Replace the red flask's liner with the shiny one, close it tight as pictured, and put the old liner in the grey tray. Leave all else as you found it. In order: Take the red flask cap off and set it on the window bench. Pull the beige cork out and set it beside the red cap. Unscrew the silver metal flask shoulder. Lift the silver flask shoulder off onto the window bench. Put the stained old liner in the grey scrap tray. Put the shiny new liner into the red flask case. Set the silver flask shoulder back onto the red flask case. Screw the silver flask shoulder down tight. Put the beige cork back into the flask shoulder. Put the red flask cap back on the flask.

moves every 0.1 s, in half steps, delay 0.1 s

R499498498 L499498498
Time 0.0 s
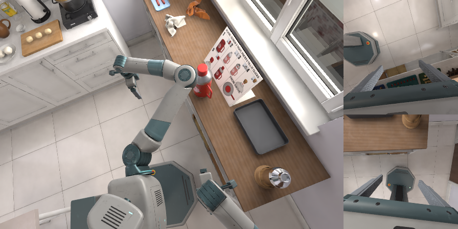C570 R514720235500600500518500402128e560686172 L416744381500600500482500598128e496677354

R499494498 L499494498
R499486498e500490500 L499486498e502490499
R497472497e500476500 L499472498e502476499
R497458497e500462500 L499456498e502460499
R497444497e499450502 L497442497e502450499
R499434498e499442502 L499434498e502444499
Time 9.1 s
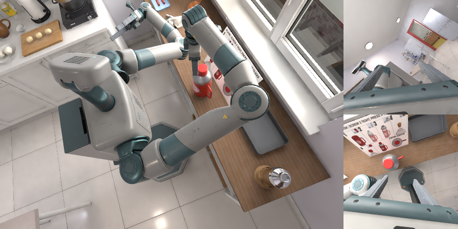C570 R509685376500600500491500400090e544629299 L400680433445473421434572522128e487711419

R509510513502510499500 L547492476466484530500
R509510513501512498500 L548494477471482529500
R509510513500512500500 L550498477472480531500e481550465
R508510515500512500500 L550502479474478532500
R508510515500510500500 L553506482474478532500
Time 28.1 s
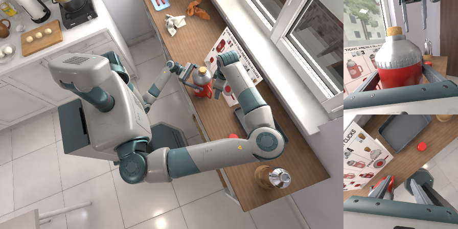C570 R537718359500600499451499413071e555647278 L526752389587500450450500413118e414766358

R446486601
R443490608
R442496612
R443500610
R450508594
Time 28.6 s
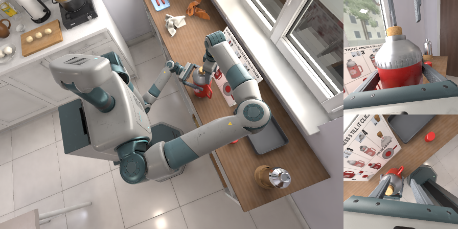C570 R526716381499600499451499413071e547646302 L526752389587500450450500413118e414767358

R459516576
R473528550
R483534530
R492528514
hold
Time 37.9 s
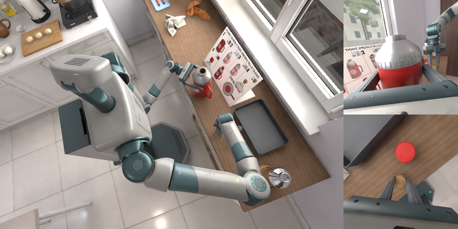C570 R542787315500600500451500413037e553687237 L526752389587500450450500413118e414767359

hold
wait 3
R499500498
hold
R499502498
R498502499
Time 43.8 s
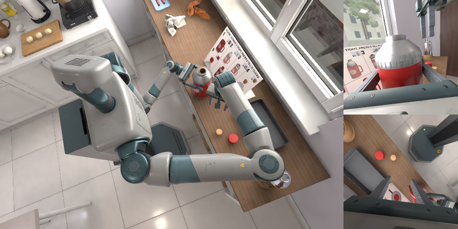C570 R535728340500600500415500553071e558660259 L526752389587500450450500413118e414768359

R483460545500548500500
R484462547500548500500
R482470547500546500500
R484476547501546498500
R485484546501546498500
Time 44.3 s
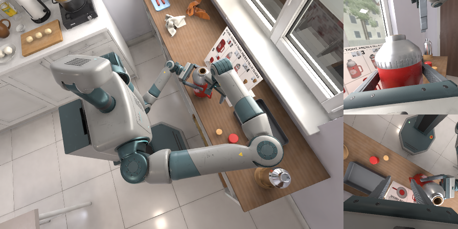C570 R532721350500600499438501579071e557655269 L526752389587500450450500413118e414768359

R485488544501548498500
R483492543502548501500e492488543
R483494545502548501500
R480494548502548501500
R481496551500548500500
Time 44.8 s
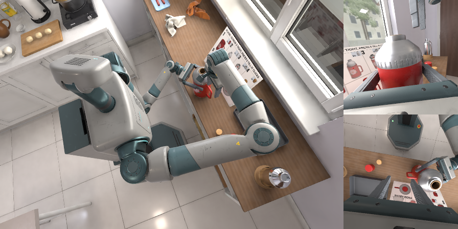C570 R529720359500600500469500595071e555653279 L526752389587500450450500413118e414767358

R483494551500548500500
R485494550501548498500
R485494552501548498500
R483494551501548498500
R483494551502548501500
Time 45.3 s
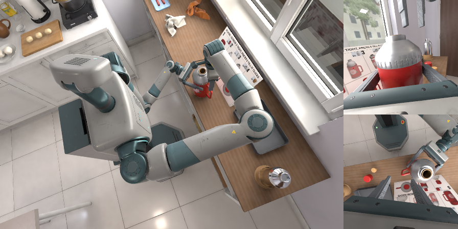C570 R526719370500600499503501600071e552651290 L526752389587500450450500413118e414767358

R482496549502548501500
R482496547502546501500
R482496547501546498500
R482496547501548498500
R482498547501548498500
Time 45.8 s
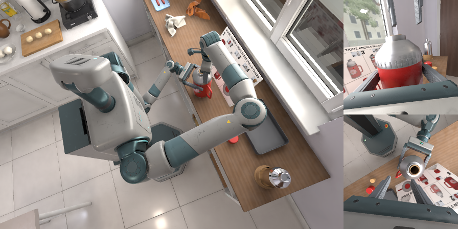C570 R523718381500600500536500593071e548650300 L526752389587500450450500413118e414767358

R485498544500548500500
R486498540500548500500
R487502538500548500500
R486510535502548499500
R485522531502544499500
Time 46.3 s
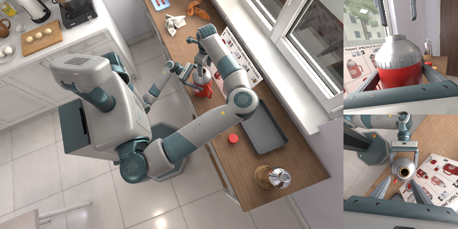C570 R520719390500600499566501575071e544650309 L526752389587500450450500413118e414767358

R488530526502540499500
R490530520500532500500
R494522515500524500500
R496512507
hold
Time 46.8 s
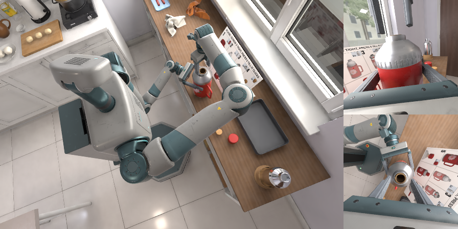C570 R519724394500600499581500558071e541653313 L526752389587500450450500413118e414767358

hold
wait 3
R499498496
hold
hold
hold
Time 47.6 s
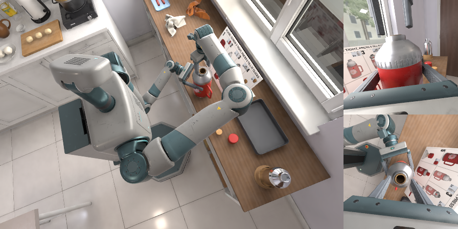C570 R519725394500600500581500558071e542653313 L526752389587500450450500413118e414767359

R499506496500500500492
R499514496
R499522498
R496524499502498501500
R497522497
R497520495
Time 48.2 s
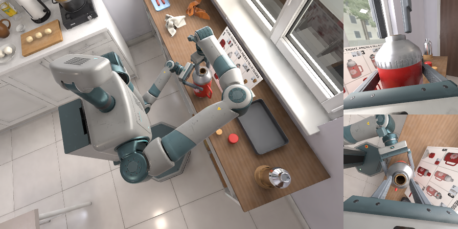C570 R519728394500600500581500559063e542656313 L526752389587500450450500413118e414767359

R497514495
hold
hold
hold
R499498498
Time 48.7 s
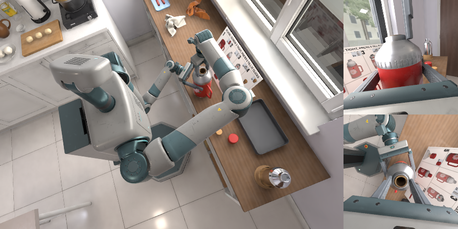C570 R518731394500600500581500559063e542657313 L526752389587500450450500413118e414767359

hold
R499498498500500500460
R499498498500500500460
R499498498500500500460
R499498498500500500490
R499498498500500500490
R499498498500500500490
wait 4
R499498498500494500500
R499498498500490500500
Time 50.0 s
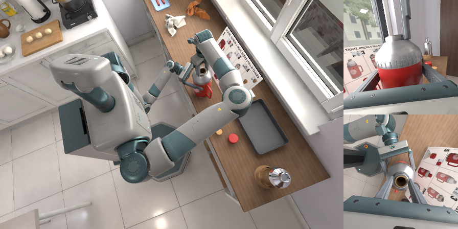C570 R518731394500600500581500559052e542657313 L526752390587500451451500413118e414767358

R499498498500486500500
R499498498500484500500
R499498498500486500500
hold
hold
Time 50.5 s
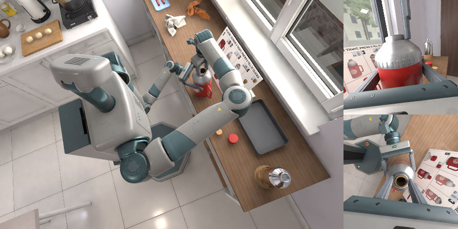C570 R518731394500600500576500565052e542657313 L526752390587500451451500413118e414767358

hold
R501498498500488500500
R501498498500478500500
R501498498500466500500
R501498496500456500500
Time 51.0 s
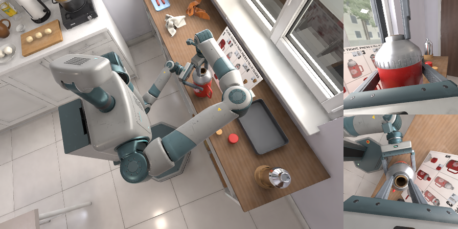C570 R518731394500600500570500572052e542657313 L526752390587500451451500413118e414767358

R501496496500444500500
R501496496500434500500
R501496498500422500500
R501496496500416500500
R501496496500410500500
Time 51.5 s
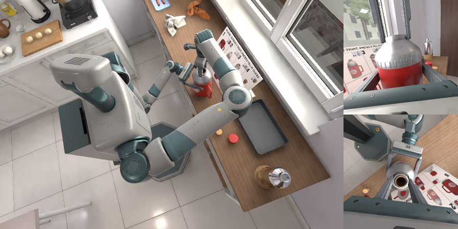C570 R518731394500600500529500596052e542658313 L526752390587500451451500413118e414767359

R501496496500410500500
R501496496501408498500
R501496496501408498500
R501496496501408498500
R501496496500414500500
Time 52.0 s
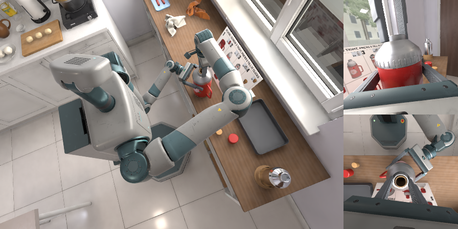C570 R518731394500600500465500594052e542658313 L526752390587500451451500413118e414767359

R501496496500438500500
R501496496500466500500
hold
hold
hold
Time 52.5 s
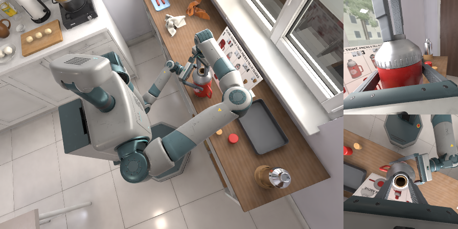C570 R519731394500600500441500581052e542658312 L526752390587500451451500413118e414767358

R501496496500476500500
R501496496500450500500
R501496496500420500500
R501494496501398498500
R499494496501380498500
R499494496501368498500
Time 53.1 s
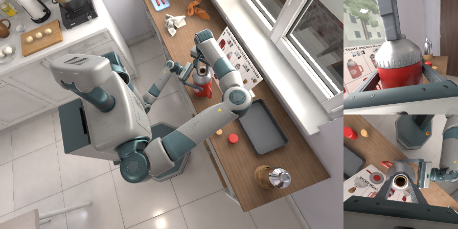C570 R519731394500600500411500546052e542658312 L526752390587500451451500413118e414767359

R499494496500362500500
R499494496500360500500
R501494496500360500500
R499494496500360500500
R501494496500360500500
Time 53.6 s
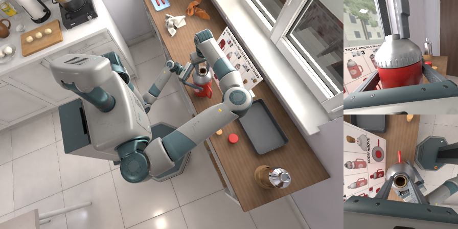C570 R518730394500600500412500452052e542659312 L526752390587500450450500413118e414767359

R501494498500360500500
R501494498500360500500
R501494498500362500500
R501494496500362500500
R501492496501360498500
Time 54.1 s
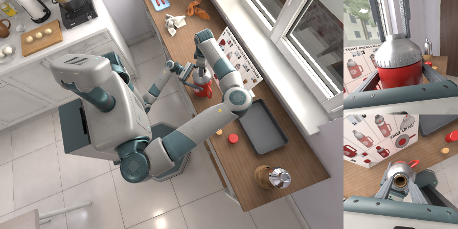C570 R518730394500600500493500400052e542659312 L526752390587500451451500413118e414767359

R499492498501360498500
R499492498501360498500
R499494498501366498500
R499494498500374500500
R499492498500388500500
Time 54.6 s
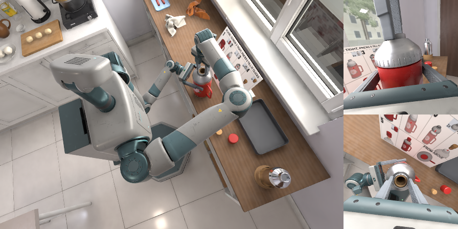C570 R518730394500600500580500440052e542660312 L526752390587500450450500413118e414767359

R499492498500402500500
R499492498500422500500
R499492496500440500500
R499492496500462500500
hold
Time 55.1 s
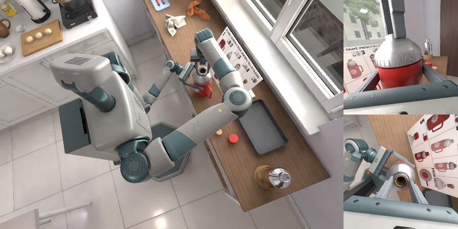C570 R518730394500600500600500497052e542660312 L526752390587500450450500413118e414767359

hold
hold
hold
R499498498
hold
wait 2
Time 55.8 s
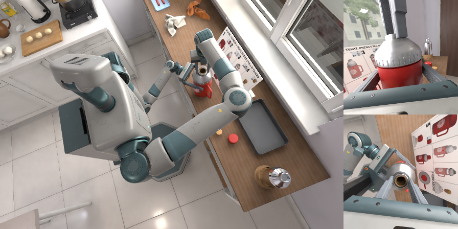C570 R518730394500600500600500502052e542660313 L526752390587500451451500413118e414767359

hold
hold
R499498498
hold
hold
R499498498500500500514
R499498498500500500510
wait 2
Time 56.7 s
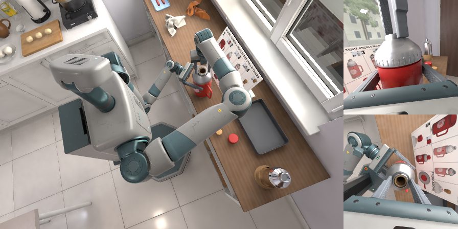C570 R518730394500600500600500502062e542660313 L526752390587500450450500413118e414767359

R499498496500506500500
R501494496502518501500
R501494496502538501500
R501494496502562501500
R499496496500590500500
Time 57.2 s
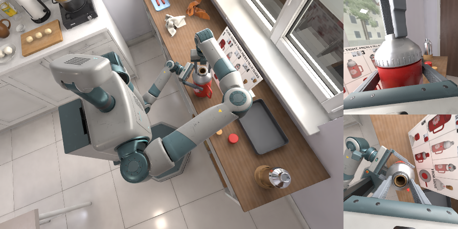C570 R519730394500600500599500484062e542659312 L526752390587500450450500413118e414767359

R497498497500614500500
R497498497500632500500
R497498497500640500500
R499498498500642500500
R499500498500642500500
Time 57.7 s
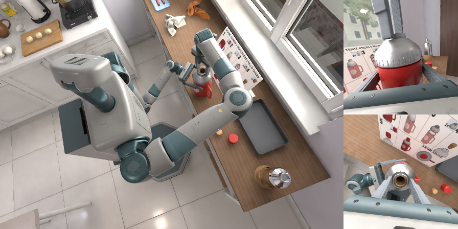C570 R518729394500600500549500413062e542659312 L526752390587500450450500413118e414767359

R499500498500642500500
R499500498500644500500
R499498498500644500500
R501498496502644501500
R501498496502642501500
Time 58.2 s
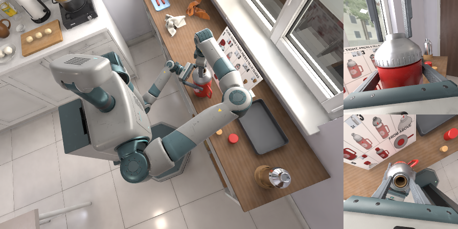C570 R519730394500600500451500413062e542659313 L526752390587500450450500413118e414767359

R501498496502642501500
R499498498500642500500
R499498498500644500500
R499498498500644500500
R499498498500644500500
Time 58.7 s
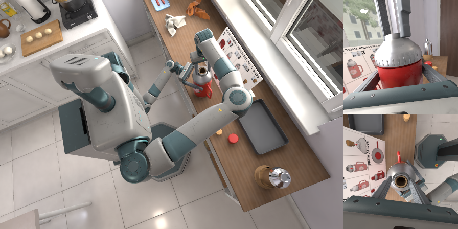C570 R519730394500600500400500497062e542658312 L526752390587500450450500413118e414767359

R499498498500642500500
R499498498500642500500
R497498497502642501500
R497498497502644501500
R497498497500644500500
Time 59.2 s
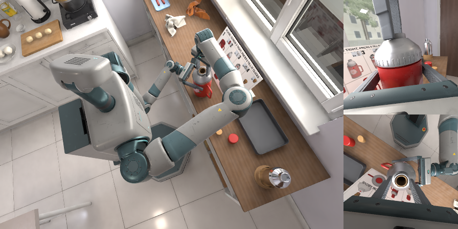C570 R519730394500600500445500584062e542658312 L526752390587500450450500413118e414767359

R499498498500644500500
R499498498500640500500
R499498498500632500500
R499498498500620500500
R499498498500608500500
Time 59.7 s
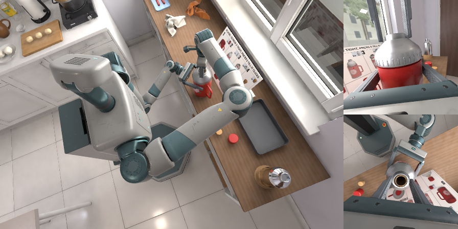C570 R519730394500600500539500592062e542657312 L526752390587500450450500413118e414767359

R499498498500594500500
R499498498500578500500
R499498498500556500500
R499498498500532500500
hold
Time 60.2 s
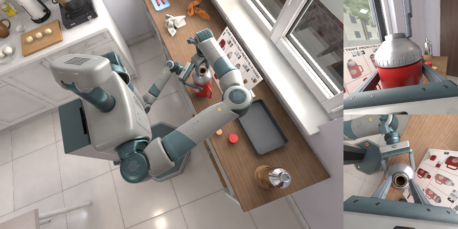C570 R519730394500600500580500560062e542657313 L526752390587500450450500413118e414767359

hold
hold
hold
R497498495500500500460
R495498494500500500460
R495498494500500500460
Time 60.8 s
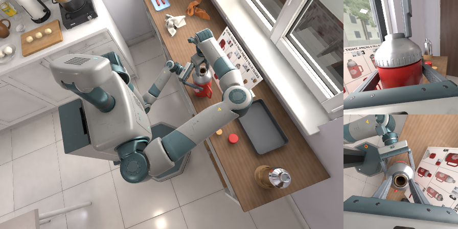C570 R518730394500600500581500559052e542657312 L526752390587500450450500413118e414767359

R497498497500500500490
R499498498500500500490
R497498497500500500490
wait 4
R499498498500484500500
R499498498500466500500
R498498499500440500500
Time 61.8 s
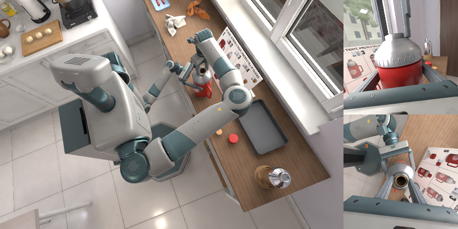C570 R518730394500600500576500564053e542657313 L526752390587500450450500413118e414767359

R496496499500420500500
R496496499500398500500
R494496498502382501500
R495496496502370501500
R497496497502364501500
